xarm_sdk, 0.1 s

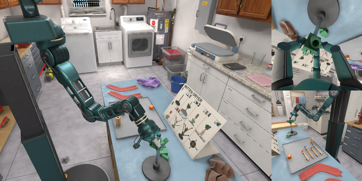R 394 -449 202, 47 -9 -88, 18 98 0, 26, tips 0 -42 154, 9 5 153, -9 5 152. Base. Camera 7 -872 834, 45 73 -52, 85 -52 1
arm.set_servo_cartesian([393.7, -449.1, 201.7, 180.0, 28.7, 169.6])
arm.set_gripper_position(150)
arm.move_thumb(0.0, -42.1, 153.5)
arm.move_index(9.5, 5.5, 153.1)
arm.move_middle(-9.5, 5.5, 152.5)
base.move(0.0, 0.0, 0.0)

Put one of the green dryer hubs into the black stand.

arm.set_servo_cartesian([394.2, -448.4, 190.0, 180.0, 28.8, 169.7])
arm.set_gripper_position(64)
arm.move_thumb(0.0, -27.3, 150.5)
arm.move_index(6.7, 3.6, 151.9)
arm.move_middle(-6.6, 3.6, 151.0)
